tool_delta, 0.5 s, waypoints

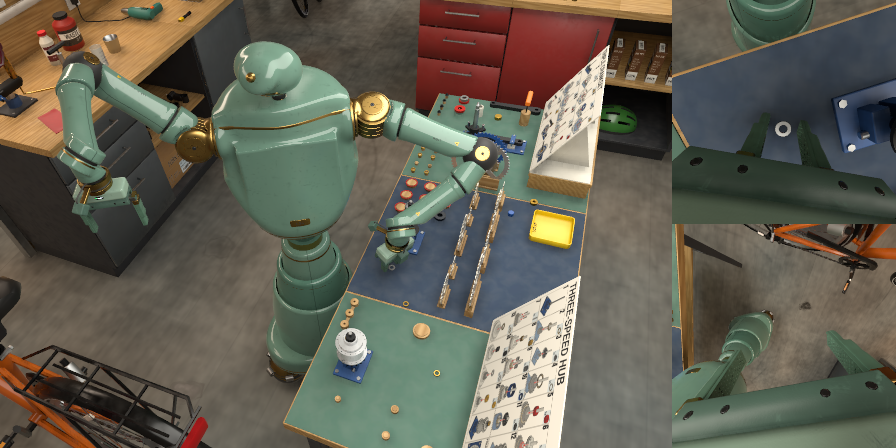R -588 874 850, 0 100 0, -99 0 -13, 110. L 73 1279 1006, -12 98 17, 79 0 61, 38. Base. Camera 2143, -6 73 68, 100 8 0

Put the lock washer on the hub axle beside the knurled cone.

R500500500 L500500500500500500483 B500500500
